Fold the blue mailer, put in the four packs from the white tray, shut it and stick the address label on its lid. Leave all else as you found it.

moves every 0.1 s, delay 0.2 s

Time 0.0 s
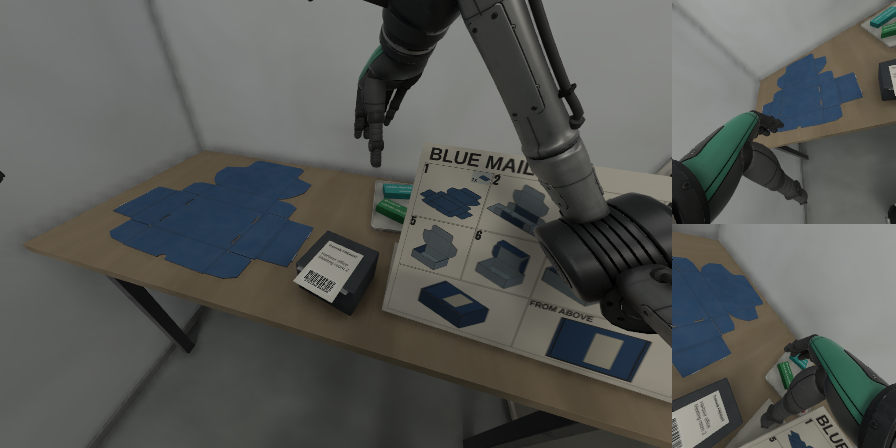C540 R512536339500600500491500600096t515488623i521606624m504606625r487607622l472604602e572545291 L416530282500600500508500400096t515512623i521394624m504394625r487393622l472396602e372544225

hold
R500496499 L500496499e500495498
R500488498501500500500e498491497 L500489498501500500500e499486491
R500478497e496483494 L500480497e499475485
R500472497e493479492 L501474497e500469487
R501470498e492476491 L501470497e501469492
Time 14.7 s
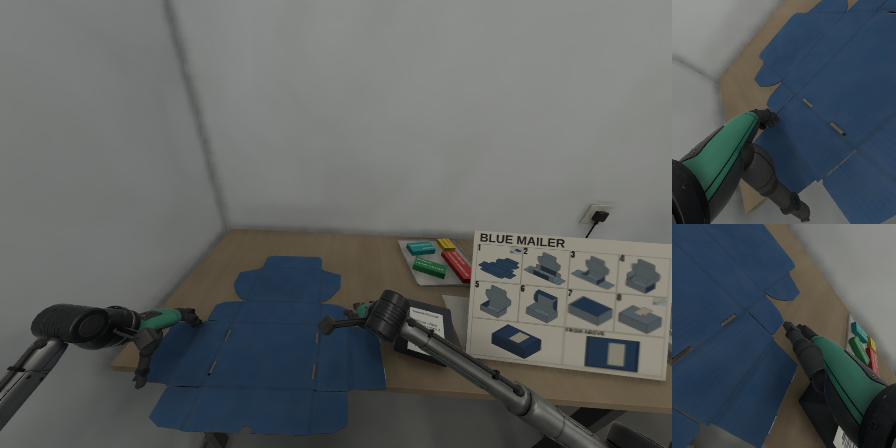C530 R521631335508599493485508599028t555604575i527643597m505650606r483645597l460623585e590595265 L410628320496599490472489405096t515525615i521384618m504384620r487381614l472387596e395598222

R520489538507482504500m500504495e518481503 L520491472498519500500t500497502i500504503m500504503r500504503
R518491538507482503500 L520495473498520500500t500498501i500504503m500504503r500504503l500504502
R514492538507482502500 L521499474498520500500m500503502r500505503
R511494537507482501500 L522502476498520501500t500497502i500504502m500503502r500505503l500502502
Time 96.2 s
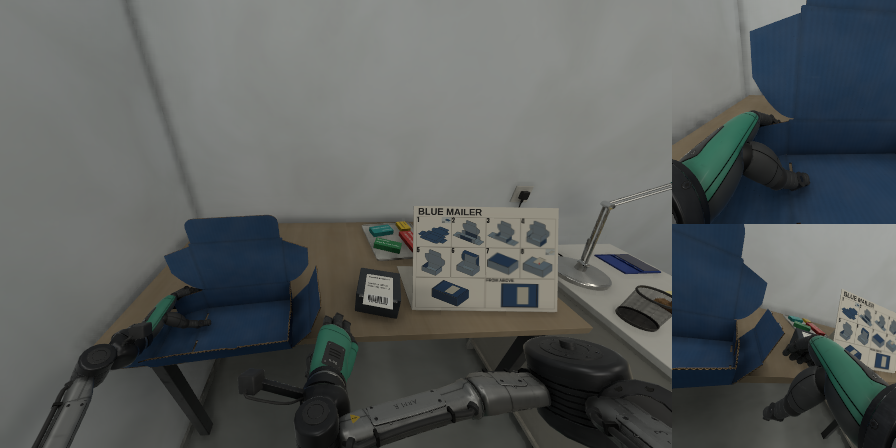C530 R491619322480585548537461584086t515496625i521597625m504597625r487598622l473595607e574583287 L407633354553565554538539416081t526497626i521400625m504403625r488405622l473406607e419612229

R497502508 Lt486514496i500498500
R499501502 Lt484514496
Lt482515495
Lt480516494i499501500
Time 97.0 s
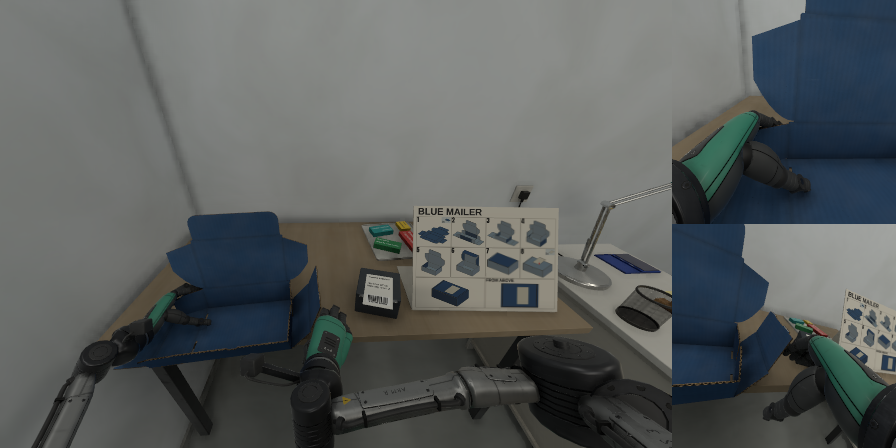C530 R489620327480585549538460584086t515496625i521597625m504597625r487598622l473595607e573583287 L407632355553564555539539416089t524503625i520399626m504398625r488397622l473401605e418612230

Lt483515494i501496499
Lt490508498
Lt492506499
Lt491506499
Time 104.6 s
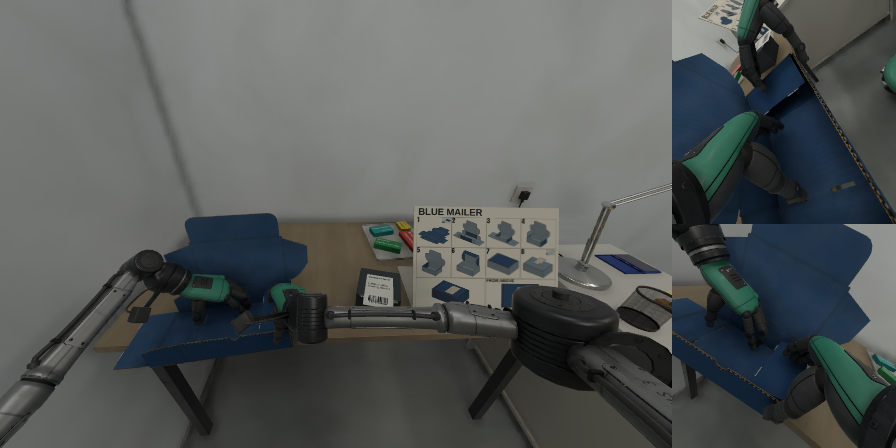C530 R463620338468594512470478593086t515496624i521597625m504597626r488598621l473596606e570569295 L426631347499599510403502474096t515511623i521397625m504396625r488395622l472397603e402591256

L500521500
L499520499i500498499
L498520499498500501500t500498501
Li501496499
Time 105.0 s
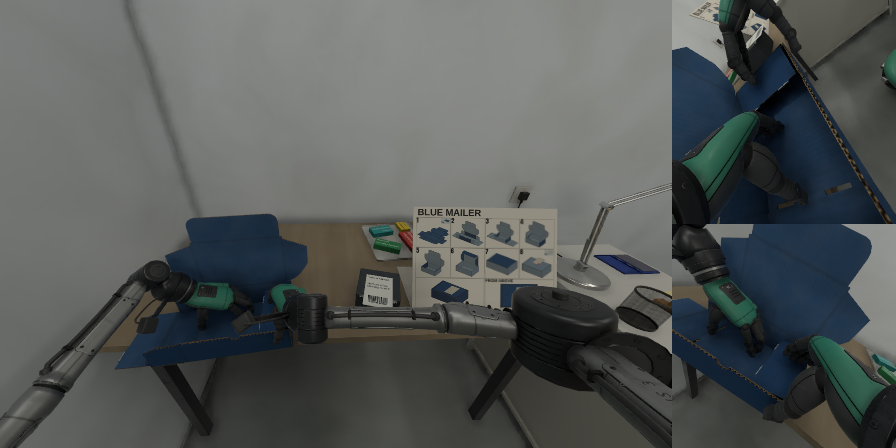C529 R463620339468594512470478593086t515496624i521597625m504597626r488598621l473596606e569569296 L426636348499599512404503474096t515513623i520398625m504396624r488395622l472397603e403592257

Rr498488502 Lt501497501m500498501
R501508502496502499500 Lt500496501i501495498
R500503504493502494500 L496520500m500498502
R498498506488503488500e482481511 L495521499t501496501i501495498m500498502
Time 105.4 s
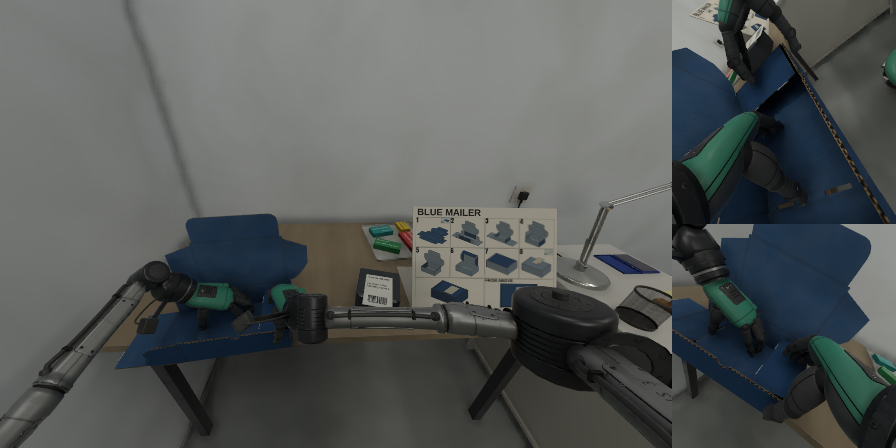C530 R463620339468594512470478593086t515496624i521597625m504597626r488597622l473596606e569569296 L426636348499599513403503474096t515513623i521397625m504396624r488395622l472397603e403592256

R497493508485504485500e473476513 L494521499t501496501m500498502
R496492509485505484500e469478510 Lt500496501
R493493515487508486500r498493500e464483507 Li501495498
R489495521490512488500r499497500
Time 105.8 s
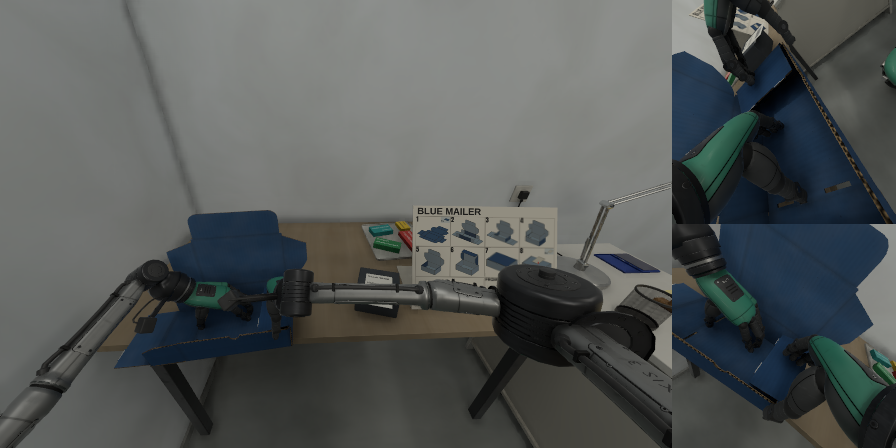C530 R462616340485599498472497596086t515496624i521597625m504597626r486591623l473596606e560561300 L425635348499599513403502474096t515511623i521396625m505394625r488395622l472397603e402592256

R489498525496515492500r500505499 Lm499500502
R491500525502515495500m501502499r501508499
R495504520509512498500r501509499 Lt500497500
R498505515515508500500r501506499 Lt500496500
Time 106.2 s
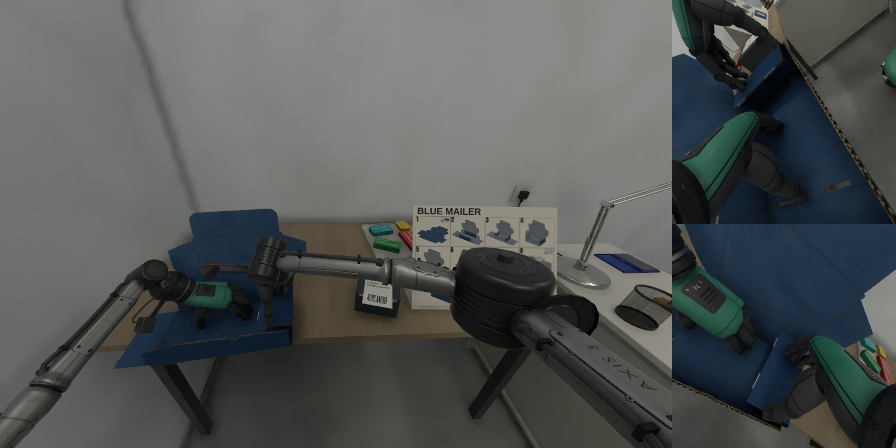C530 R460614347496600493490506599085t515496624i521597625m504596625r486591622l472596606e546557301 L425635348499599513403502474096t515511623i521396625m505394625r488395622l472397603e402592256

R500506509519506501500
R500507507520506501500 Lm499501502
R500508505520506499500t500502501m499499501r501501500e495503498 Lm499502502
R501510504519507498500t500504501e490504498 L498522500i500497499m499503502
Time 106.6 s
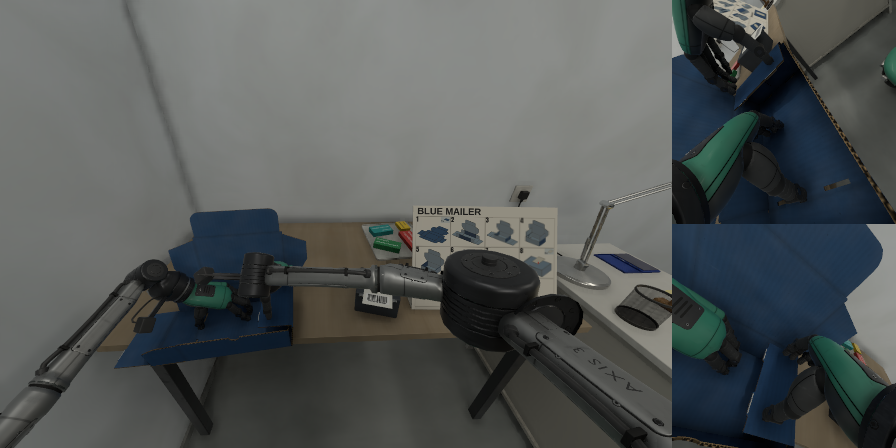C530 R460615351495598517500483599089t515493623i521597625m505598625r487597621l473596606e544558301 L425635348499599513403502474096t515510623i522395624m504393625r488395622l472397603e402592256

R502511504519507496500t500507502e486506496 Lt500500501i500499500m499503501
R502514504519508495500t499508502e482511494 Lt500497501i499504501
R501513505519508493500e479517491 Lt500485503i499512503m500506501
R501514504518509492500t498505501e478526487 Lt500473503i499517504m500508501
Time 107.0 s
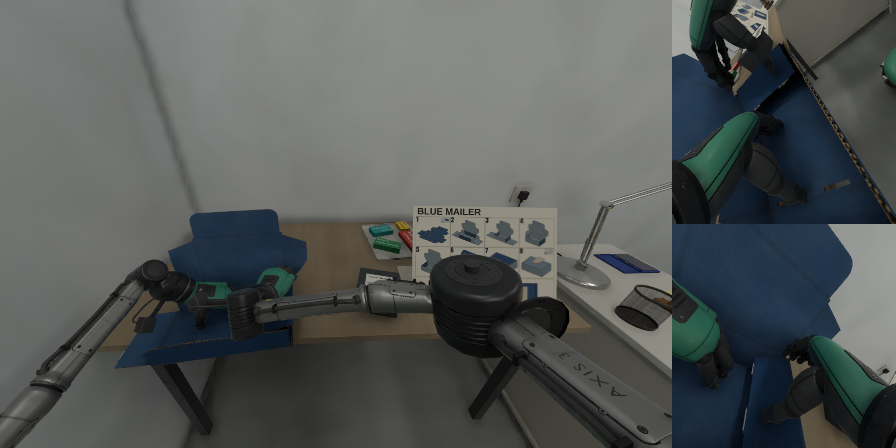C530 R461617352502591541508459591087t516496625i521597625m504597626r488598621l473596606e539561299 L425635348499599513403502474096t515511623i521395624m504394625r488395622l472397603e403592256

R502514504517508491500t498503500e479531484 Lt500471505i500513503m500509501
R503514504516507489500e481530482 Lt500480504i500508502m500507501
R507512504513503488500e491524487 Lt500486503i500505501m500505501
R511509503510497487500t497500499e506517494 Lt500491502i500503501m500504501
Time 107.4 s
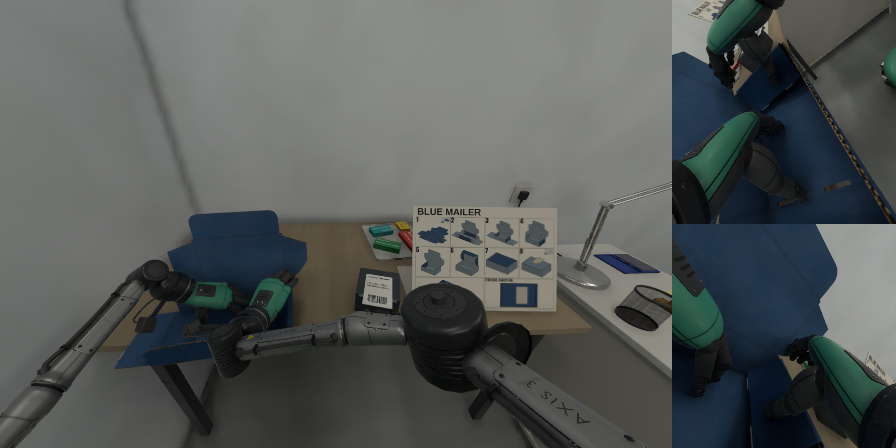C530 R462620354517578560512438577083t516499625i521597625m504597626r488598621l473596606e531571294 L425635348499599512403502474096t515509624i521398625m504394624r488395622l472397603e403592257

R514505505505493489500e521510502 Lt500494502i500502501
R516503506501492492500t495500499e529507505 Lt500496501i500501500m500503501
R519502510498492495500t490500500e532502508 Lt500497501
R520502511496493496500t487500500 Lt500498501i500499500
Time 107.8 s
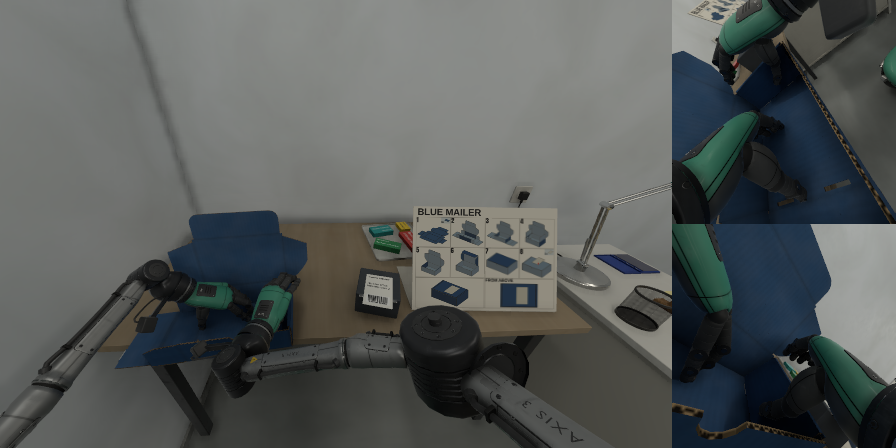C530 R466620353522570568499431572085t527497624i521597625m504597626r488598621l473596606e535576293 L425635348498599512403502474096t515510624i521398625m504394624r488395622l472397603e403592257

R516502511493494497500t478501500 Lm500502501
R511502510490494497500t472503501 Lt500499500
R504500508486494498500t467503501
R498499505483495499500t465503500
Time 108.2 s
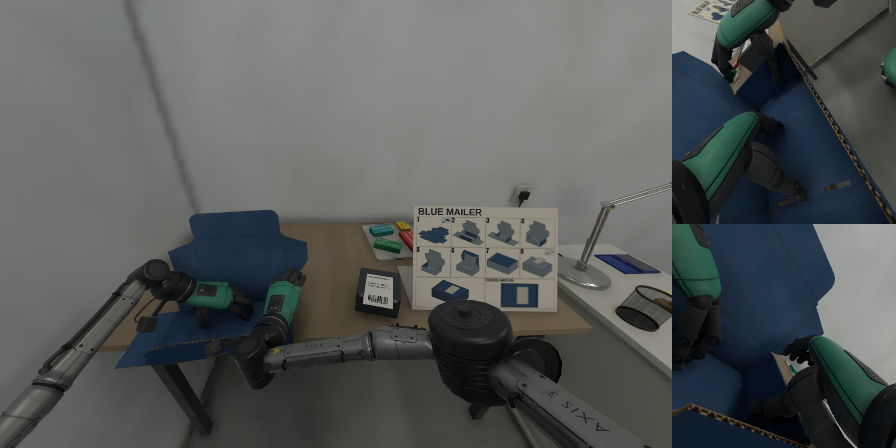C530 R470620355516576563492437578086t536496623i521597625m504597626r488598621l473596606e545574295 L426635348498599512403502474096t516510624i521398625m505394624r488395622l472397603e403592256

R497503504485496499500t465503499 Lt499499500i500499499
R499508504489497498500
R502513504494499498500t469501496
R503517505t471499496
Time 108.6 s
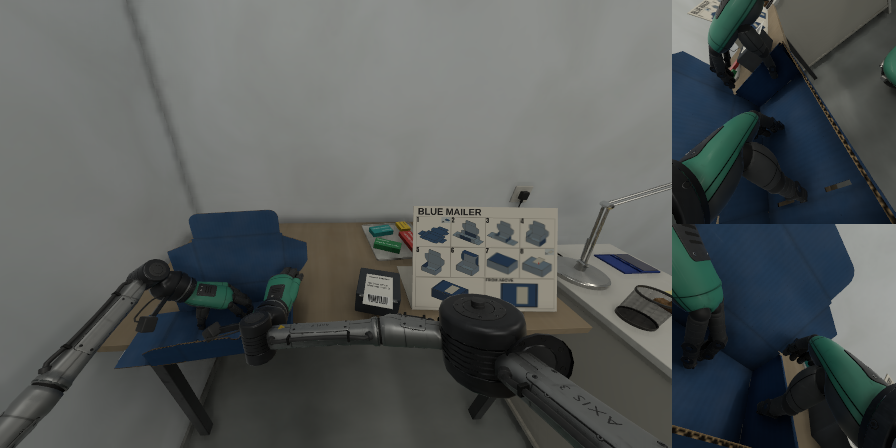C530 R467621354512586549490452587082t523500625i521597625m504597626r488598621l473596606e546573296 L426635348498599512403502474096t516511623i521398625m505394624r488395622l472397603e403592256

R505521505499501497500t472497495
R507524506499502496500t473495495e497504498
R508521506t473494494m501499500
Rt474492494
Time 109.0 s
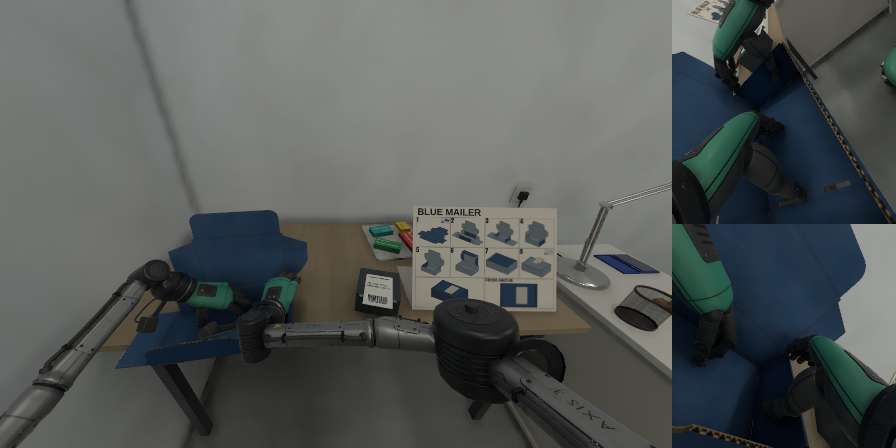C530 R465623354513587547493454588081t517503625i521597625m502600625r488598621l473596606e543575296 L426635348498599512404502474096t515511623i520398625m504394624r488395622l472397603e403592257

R510518508t475491493m503495501
Rt475489493m503493501
Rt475489493
R509516507500499496500t474486493i500502500m503495502r500502500l499503499 L496522500
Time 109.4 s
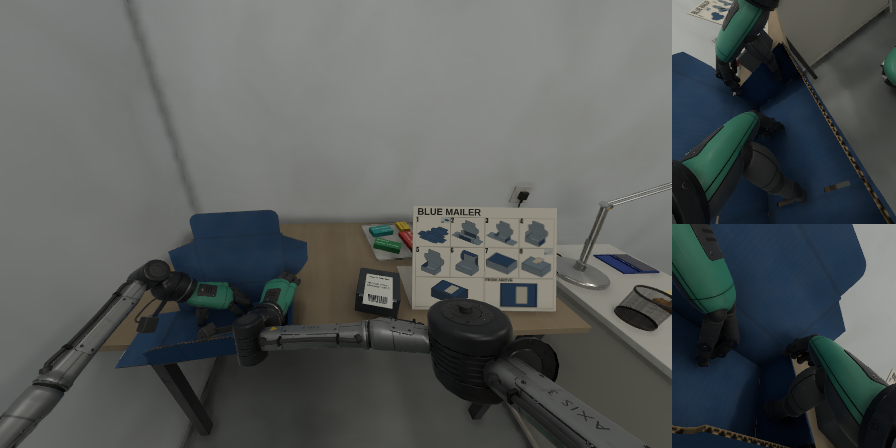C530 R465624354513587548494453588082t516502624i521597625m502601624r488598621l473596606e542574296 L426635348498599512404502474096t514510623i520398625m504394624r488395622l472397603e403592257

R507512505507502496500t472485491m504495502 L496523500
R504508502513505495500t472485491m504495502
R502502501516506495500t475488492e485512490
R501500500516505495500t491496498i500496501m499498500e487515488
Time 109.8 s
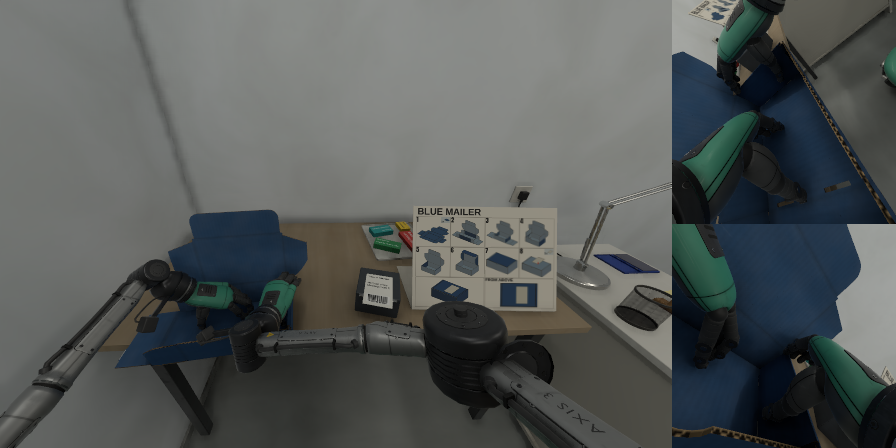C530 R465624354517582555498445583091t514493624i521599625m506598626r488599621l472599605e538576294 L426635348498599512404502474096t515511623i520399626m505394624r488395622l472397603e403592257

R503503501516503494500t500503501i500495501e490517487
R506506503513500494500t503507502i500495501e498516490
R511505507506496495500t503504501i500503499m499504499e515512497
R515500510499494496500t499506501e528506504
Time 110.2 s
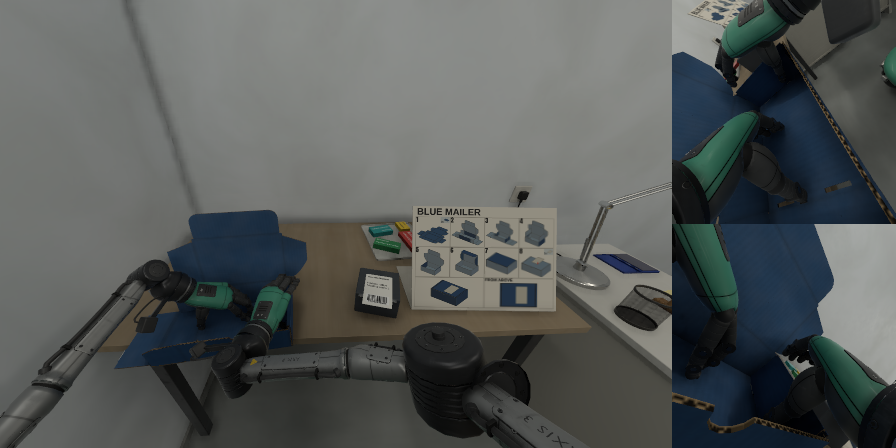C530 R465622353524568569500429570091t516490623i521595626m505596626r488599621l472599605e533582289 L425635348499599512403502474096t515511623i520399626m504395624r488395622l472397603e403592257

R516496511495494497500t494506501
R515494511494494497500t490509502
R514491511494495497500t487510502
R513492510495496497500t484511503
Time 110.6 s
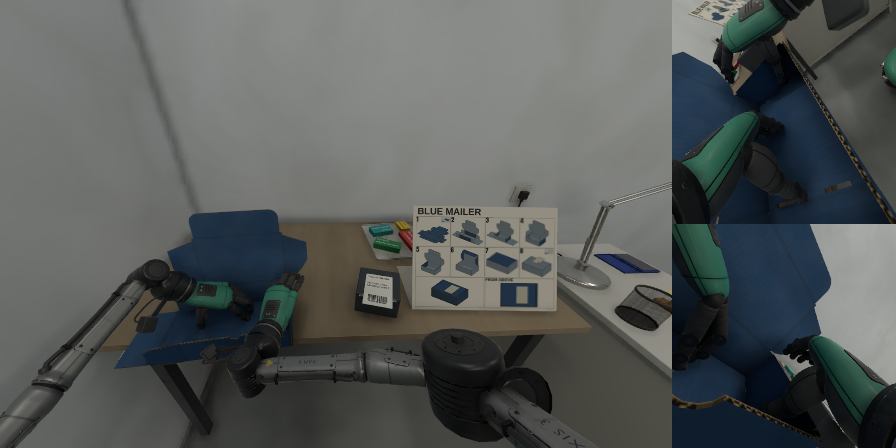C530 R469620354520571568494432573096t530488622i521599625m504600625r488599621l472599605e543583290 L426635348499599512403502474096t515511623i520399626m504395624r488395622l472397603e403592256

R509495508t481511502
R506499506496498498500t478511503
R502500505490498499500t475511502
R499501505484497500500t472511502
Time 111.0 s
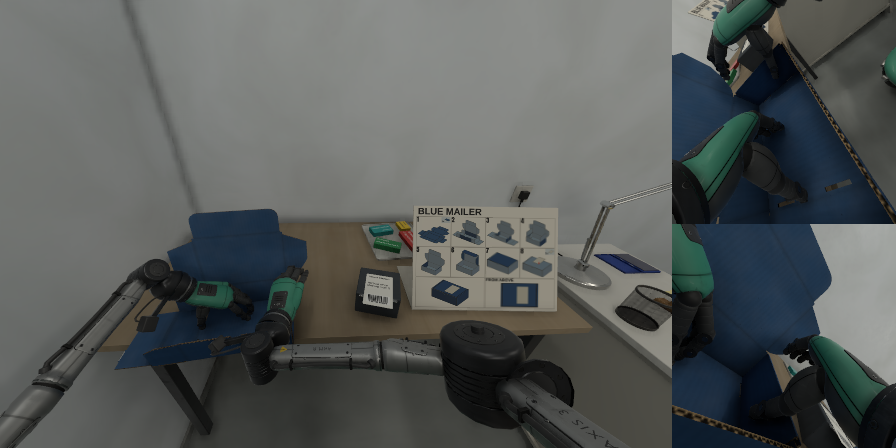C530 R471619355518574565491436576093t533492623i521599625m504600625r488599621l472599605e547581292 L426635348498599512404502473096t516511623i520398625m504394624r488395622l472397603e403592256

R497502505482497501500t471510501
R497505505484497500500t472508500
R498508505490498499500t471506498
R500512504495499498500t471504496
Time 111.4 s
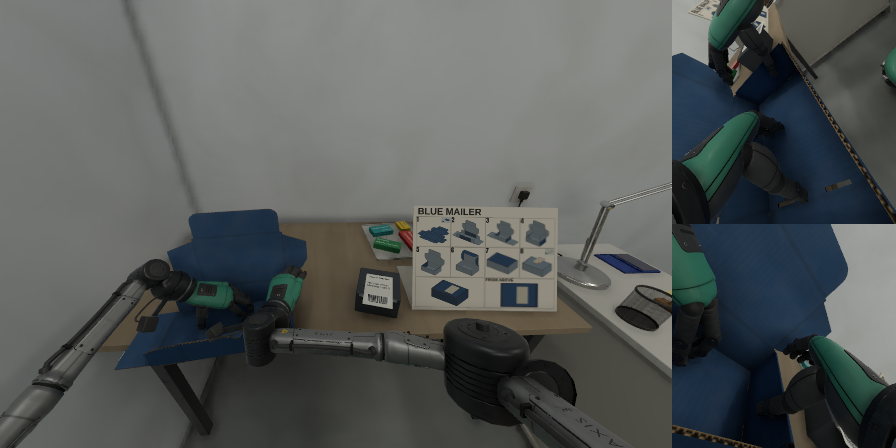C530 R469620355514586549491452587085t524499626i521599625m504600625r488599621l472599605e547581292 L426635348498599512404502473096t516511623i520398625m504394624r488395622l472397603e403592256

R502515504497500498500t472502496
R504519505498501498500t474500495
R505521507t476497495e499502499
R506520507500500497500t477495495
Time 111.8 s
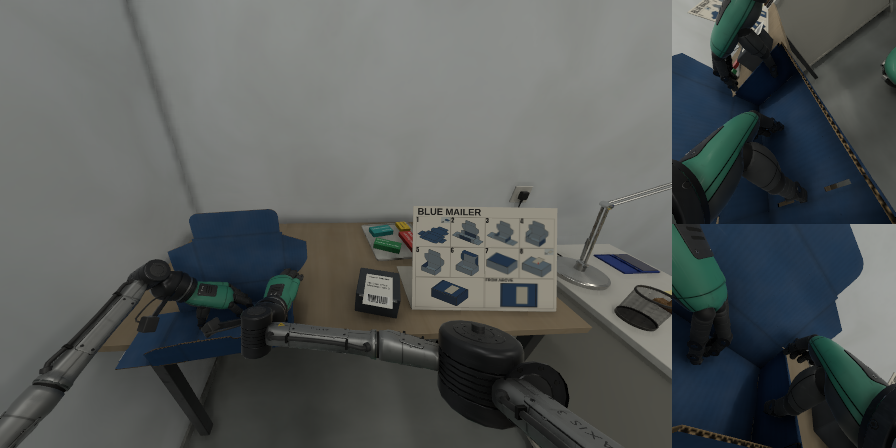C530 R467623355513589544493456590081t515503625i521599625m504600625r488599621l472599605e545582292 L426635348498599512404501473096t515511623i520398625m504394624r488395622l472397603e403592257

R507516506t479494496
Rt480493495i500497501m501498501
Rt480491495
Rt481490495i500495502
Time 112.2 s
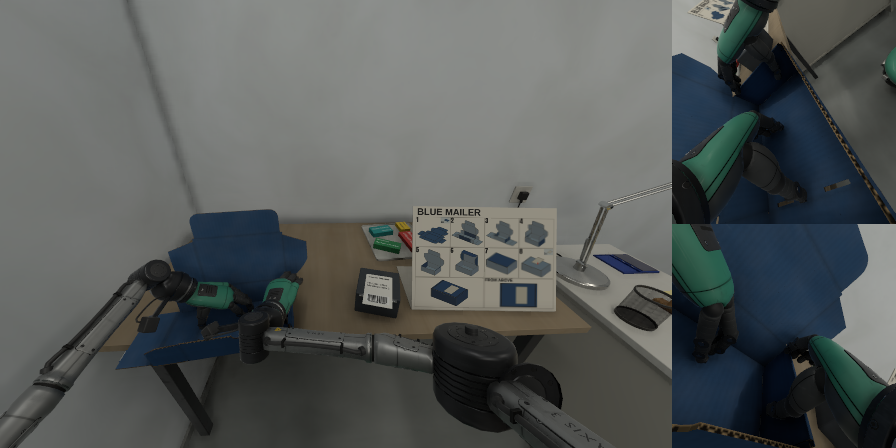C530 R466625355514588546494454589086t512501625i521603624m503602624r488599621l472599605e543582292 L426635349498599512404501473096t515510623i520398625m503394624r488395622l472397603e403592257

Rt481489494m502496501r500501500
R505503507498502497500t482487492i499499501m503499501r500503500l500503499
R501490508498506498500t483489492i498500500
R498476509498507498500t484490493i497501500m503499501
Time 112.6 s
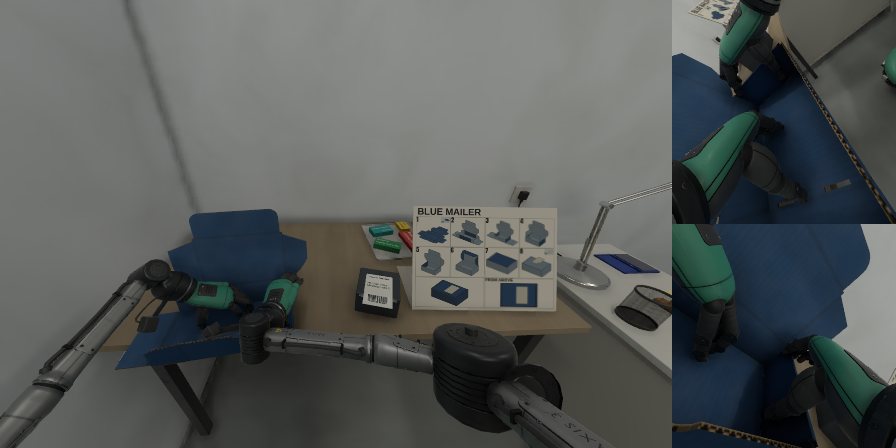C530 R466625355515588545495455589092t512494624i523600626m502602625r488601622l472600605e543582291 L426635348498599512404501473096t515511623i520398625m504394624r488395622l472397603e403592257

R497463508499505498500t498500500i496499500m501498500r500499500l501500500
R502463505496501500500t506521506i499490502m499494500e505484509
R508469504493496503500t508533507i500484502m499491500r500495500l500498501
R515480505489492505500t507536505i500484501m499491500
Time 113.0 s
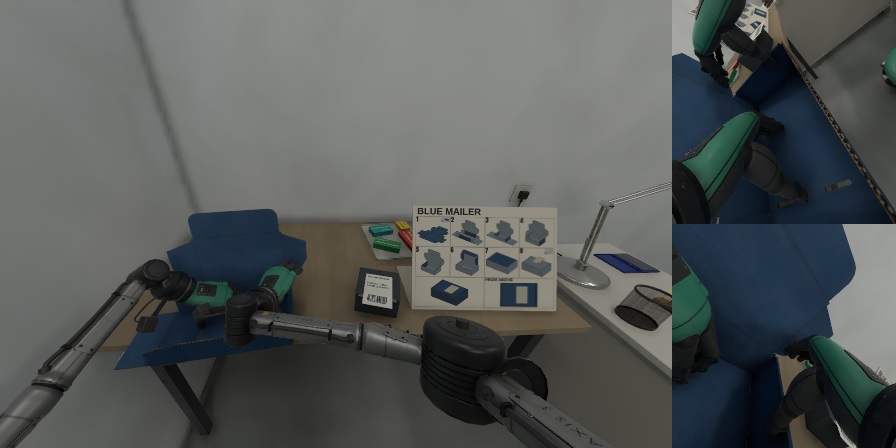C530 R466613356518589542501457590094t508488622i520596627m505599626r488601621l472600605e539578293 L425635348498599512404502473096t516511623i520398625m504395624r488395622l472397603e403592256

R519487505486489507500t504530501i500485498m500489499r500494500l500495502
R520491505485488509500t502484498i500513497m500501499r500499500l500501500
R520492505485487509500t501491498i500499498m500492500r500483500l500492503
R520492505485488509500t500486498i500505499m500498501r500490500l500491503
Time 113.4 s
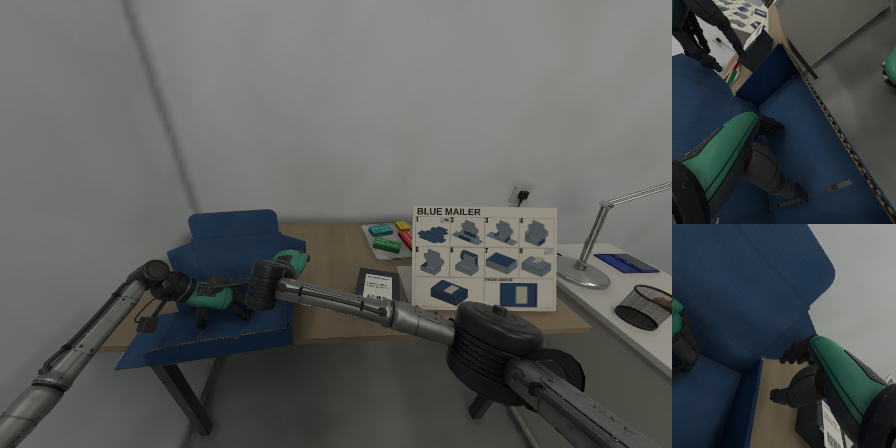C530 R473606356505596528493472596047t515522627i521580627m504588625r488596621l472596606e554576295 L425635348498599512404502473096t516511623i520399625m504395624r488395622l472397603e403592256

R520493506485488509500t500490498i500503499m500499500r499500500l500503499
R520494512486488509500t500495499i500503500m500502500r500502500l500504499e529493498
R520494521487489509500t500501500i500498500m500499500r500499500l500499500
R520493536489490509500t501514500i500491500m500495500l500492503
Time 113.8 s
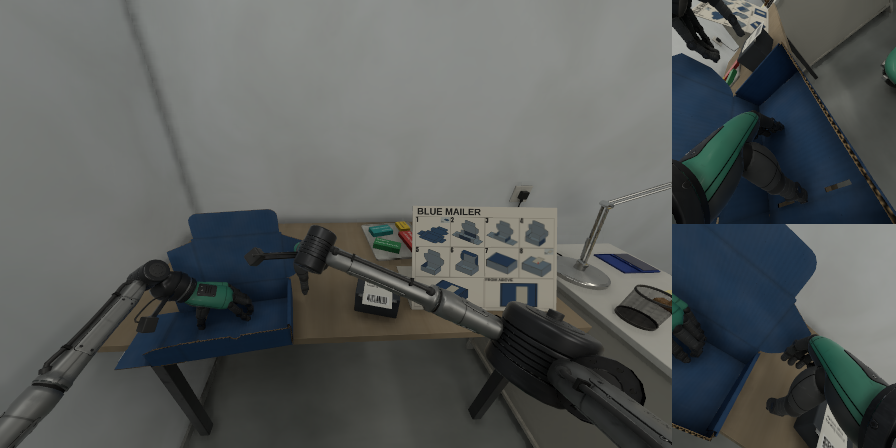C530 R481602357489599509478489597070t515503625i521589626m504587625r487590622l472596606e567575294 L425635348498599512404502473096t516511623i520399625m504395624r488395622l472397603e403592256

R518494547491491510500t500503500i500498500m500498500r500498500l500499500
R508498546494493508500t500504500i500499500m500498500r500499500l500498501
R494503535496495506500t500497500i500502500m500501500r500499500l500497500
R478507514498497504500
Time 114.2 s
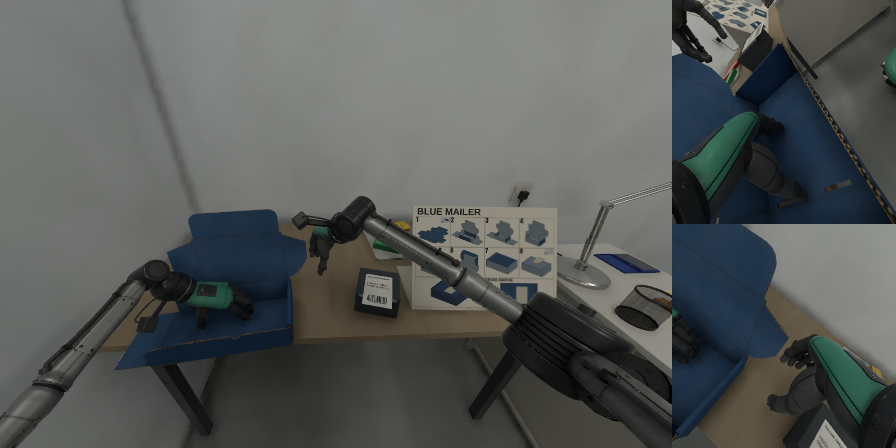C530 R487599371477597494467498594058t515511625i521584626m504584625r488586622l472592608e568571295 L425635348498599512404502473096t516511623i520399625m504395624r488395622l472397603e402592256

R470511495
R476512478
R490509469501500500500
R501509465504500502500e531515486
